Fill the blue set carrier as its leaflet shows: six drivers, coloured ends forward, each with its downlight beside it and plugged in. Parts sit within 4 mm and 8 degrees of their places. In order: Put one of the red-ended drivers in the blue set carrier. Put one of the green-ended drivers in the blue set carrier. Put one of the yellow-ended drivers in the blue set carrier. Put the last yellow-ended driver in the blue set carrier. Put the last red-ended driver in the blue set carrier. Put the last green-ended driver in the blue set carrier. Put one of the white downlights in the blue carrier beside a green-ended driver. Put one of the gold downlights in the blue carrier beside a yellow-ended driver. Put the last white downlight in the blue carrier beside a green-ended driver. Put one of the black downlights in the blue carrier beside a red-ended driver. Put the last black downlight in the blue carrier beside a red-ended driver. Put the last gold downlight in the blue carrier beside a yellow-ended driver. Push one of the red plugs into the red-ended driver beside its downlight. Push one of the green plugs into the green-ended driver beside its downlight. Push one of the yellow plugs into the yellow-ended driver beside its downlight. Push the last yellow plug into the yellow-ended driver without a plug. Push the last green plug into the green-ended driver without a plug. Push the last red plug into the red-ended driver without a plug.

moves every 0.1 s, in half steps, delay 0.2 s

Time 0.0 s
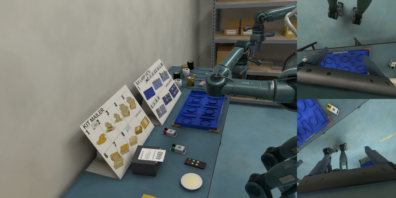C528 R652629605500600500566500575110e726567599 L606650541500600500433500425110e560617486

hold
B503498504
B511492515
B523485529
B534478542
B542473551
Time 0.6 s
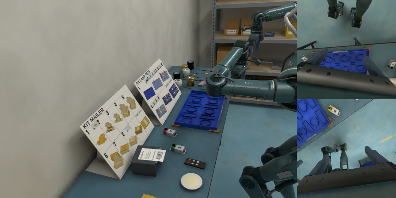C528 R648629607500600501564500577110e724567602 L604650542500600500436500424110e560617486

B547471557
B548470560
B546471558
B541474552
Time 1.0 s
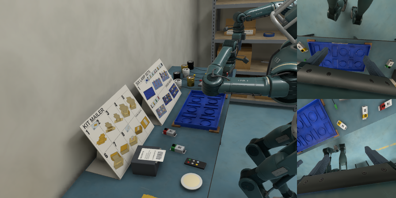C528 R624629622500600500552500586110e702567626 L591650550500600500448500415110e556617487

B533480541
B522486528
B511493514
hold
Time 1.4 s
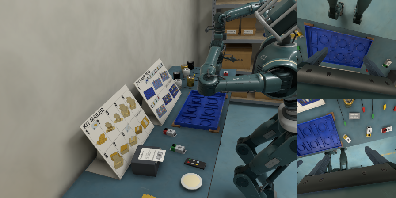C528 R599630632500600500538500592110e671567650 L576650556500600499461500408110e551617488

hold
hold
hold
hold
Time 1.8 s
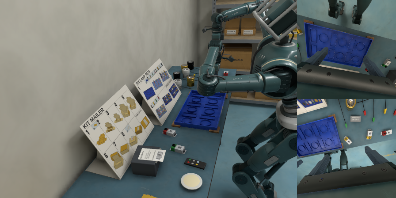C528 R598629631500600500538500593110e670567650 L576650555500600500462500408110e551617488

hold
L488506492500502500497e501490484
L471512483500502500490e502480465
L448520470500504500500e504476443
L432526462500506500494
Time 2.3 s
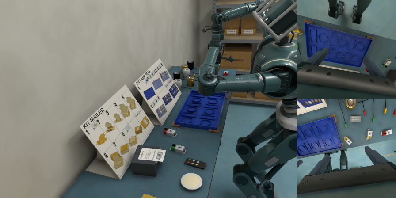C528 R598630632500600500538500593110e670568650 L575651555500600499461500408103e551615485

L422530454500506500500
L422532454500506500493e509518440
L420532454500508500500
L420532454499508502493
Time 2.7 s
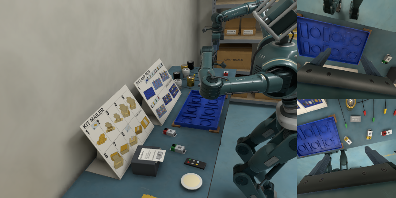C528 R598629632500600500538500593110e670567650 L560656546501600500458500409090e553616471

L420532454499506502500
L419530456500506500493
L418530453500506500500
L420532454499506502493
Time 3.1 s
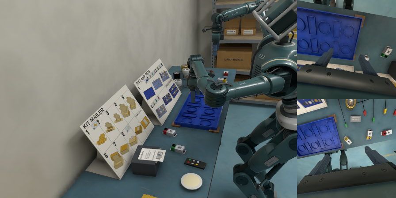C528 R598629632500600500538500593110e670567650 L545662538500600500453500412080e555619464

L420532454499508502500
L420532454500508500493
L421532456500506500500
L423532457499506502497
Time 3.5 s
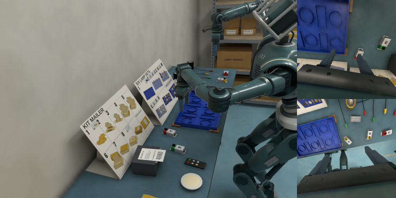C528 R598629632500600500538500593110e670567650 L528669528500600499449500414066e556622459

L437540465499506502500
L455548477
L468556487
L481556493
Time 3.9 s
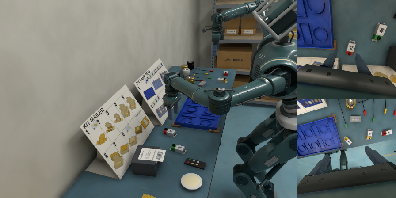C528 R598629632500600500538500593110e670567650 L511678519501600499445500417056e557625459

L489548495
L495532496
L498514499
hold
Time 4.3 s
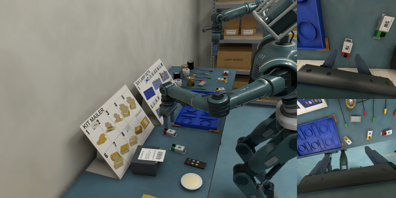C528 R598629632500600500538500593110e670567650 L507689517500600499445500417056e557629460

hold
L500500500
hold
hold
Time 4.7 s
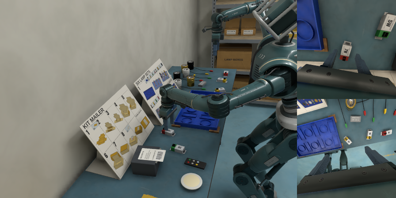C528 R598629632500600500538500593110e670567650 L507690517500600499445500417056e557630460

L498508501500500500503
L497518503500500500496
L496532505
L494540507500500500494
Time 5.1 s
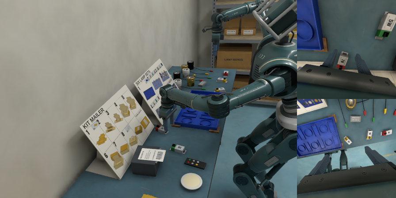C528 R598629632500600500538500593110e670567650 L507692517500600499445500417056e557630461

L494536505
L495524503
L498512501
L499506502
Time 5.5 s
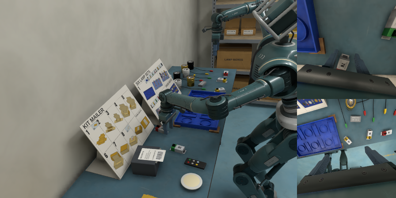C528 R598629632500600500538500593110e670567650 L506698518500600499445500417050e556633463

hold
hold
L500498500500500500495
hold
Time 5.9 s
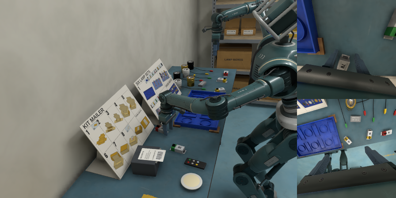C528 R598629632500600500538500593110e670567650 L506699518500600499445500417050e556633464

L500500500500500500495
hold
L501500498500500500495
hold
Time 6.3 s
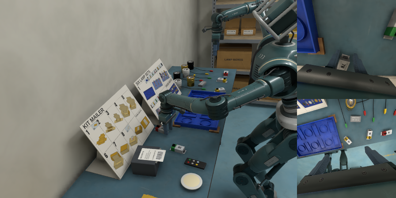C528 R598629632500600500538500593110e670567650 L506699518500600499445500417041e556633464

L500500500500500500495
hold
L500500500500500500495
L500500500
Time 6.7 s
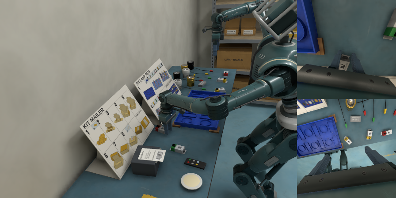C528 R598629632500600500538500593110e670567650 L506699518500600499445500417031e556633463

L500500500500500500495
hold
L500500500500500500495
hold
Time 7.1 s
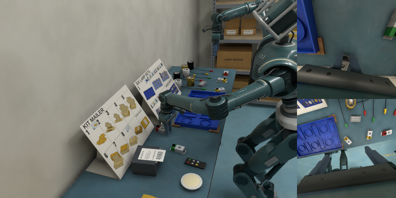C528 R598629632500600500538500593110e670567650 L506699518500600499445500417021e556633463

L500500500500500500495
hold
L500500500500500500497
hold
